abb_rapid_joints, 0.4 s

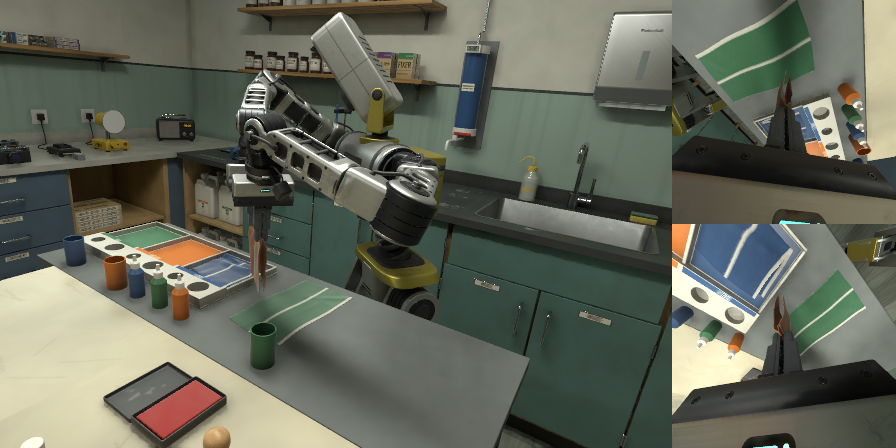R joints 123 -4 -110 83 -51 66 167, 383 123 172, 1 17 -98, -100 3 0, 3. L joints 91 59 -71 115 104 -99 -34, 385 216 172, 0 -17 -98, 100 -3 0, 2. Torso joints 428. Base. Camera 531 1008 466, -34 -89 -31, -94 34 7
T_ROB_R: MoveAbsJ [123.5,-3.9,-109.8,83.5,-50.7,65.5,167.3], vmax, fine, tool0;
T_ROB_R: g_MoveTo 2.6;
T_ROB_L: MoveAbsJ [90.5,59.5,-71.4,114.5,104.2,-99.0,-34.1], vmax, fine, tool0;
T_ROB_L: g_MoveTo 2.3;
Set_torso [428.1];
Set_base [0.0,0.0,0.0];

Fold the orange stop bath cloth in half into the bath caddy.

T_ROB_R: MoveAbsJ [122.2,1.1,-110.7,85.1,-53.2,65.1,160.3], vmax, fine, tool0;
T_ROB_R: g_MoveTo 0.0;
T_ROB_L: MoveAbsJ [91.1,54.3,-72.1,113.5,100.5,-97.5,-26.8], vmax, fine, tool0;
T_ROB_L: g_MoveTo 0.0;
